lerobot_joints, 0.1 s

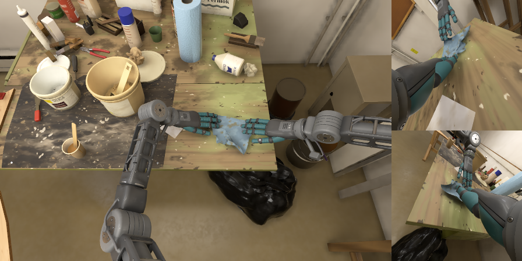R joints 93 30 -117 95 89 -22 -5, 545 -2 816, 11 5 -99, 35 93 9, 29, tips 55 104 74, 27 143 97, 4 154 102, -18 145 98. L joints 38 37 -30 69 86 -75 -77, 609 275 775, 13 -8 -99, -16 98 -10, 30, tips 56 -104 74, 27 -143 97, 5 -154 101, -17 -145 97. Torso joints 360. Base. Camera 193 232 1587, 46 4 -89, 1 -100 -4
{"right_j1.pos": 92.9, "right_j2.pos": 30.2, "right_j3.pos": -117.2, "right_j4.pos": 95.4, "right_j5.pos": 88.5, "right_j6.pos": -21.8, "right_j7.pos": -4.7, "right_grip.pos": 31, "right_thumb_x.pos": 55.5, "right_thumb_y.pos": 103.8, "right_thumb_z.pos": 73.8, "right_index_x.pos": 26.9, "right_index_y.pos": 142.9, "right_index_z.pos": 97.1, "right_middle_x.pos": 4.4, "right_middle_y.pos": 153.6, "right_middle_z.pos": 101.9, "right_ring_x.pos": -18.1, "right_ring_y.pos": 144.6, "right_ring_z.pos": 97.6, "left_j1.pos": 38.3, "left_j2.pos": 36.8, "left_j3.pos": -30.0, "left_j4.pos": 69.1, "left_j5.pos": 85.6, "left_j6.pos": -74.8, "left_j7.pos": -77.5, "left_grip.pos": 31, "left_thumb_x.pos": 55.6, "left_thumb_y.pos": -103.7, "left_thumb_z.pos": 74.2, "left_index_x.pos": 26.5, "left_index_y.pos": -143.2, "left_index_z.pos": 97.0, "left_middle_x.pos": 4.8, "left_middle_y.pos": -153.7, "left_middle_z.pos": 101.4, "left_ring_x.pos": -17.2, "left_ring_y.pos": -145.2, "left_ring_z.pos": 97.2, "t1.pos": 360.1, "forward.pos": 0.0, "left.pos": 0.0, "turn_left.pos": 0.0}

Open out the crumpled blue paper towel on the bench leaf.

{"right_j1.pos": 92.1, "right_j2.pos": 29.3, "right_j3.pos": -119.2, "right_j4.pos": 94.7, "right_j5.pos": 87.0, "right_j6.pos": -19.5, "right_j7.pos": -3.3, "right_grip.pos": 30, "right_thumb_x.pos": 55.5, "right_thumb_y.pos": 103.8, "right_thumb_z.pos": 73.8, "right_index_x.pos": 26.9, "right_index_y.pos": 143.0, "right_index_z.pos": 97.0, "right_middle_x.pos": 4.4, "right_middle_y.pos": 153.6, "right_middle_z.pos": 101.9, "right_ring_x.pos": -18.1, "right_ring_y.pos": 144.5, "right_ring_z.pos": 97.6, "left_j1.pos": 38.9, "left_j2.pos": 37.3, "left_j3.pos": -33.1, "left_j4.pos": 70.8, "left_j5.pos": 80.8, "left_j6.pos": -75.4, "left_j7.pos": -73.4, "left_grip.pos": 15, "left_thumb_x.pos": 55.7, "left_thumb_y.pos": -103.7, "left_thumb_z.pos": 74.2, "left_index_x.pos": 29.4, "left_index_y.pos": -133.9, "left_index_z.pos": 106.2, "left_middle_x.pos": 4.6, "left_middle_y.pos": -125.2, "left_middle_z.pos": 123.9, "left_ring_x.pos": -17.9, "left_ring_y.pos": -144.4, "left_ring_z.pos": 98.0, "t1.pos": 355.9, "forward.pos": 0.0, "left.pos": 0.0, "turn_left.pos": 0.0}
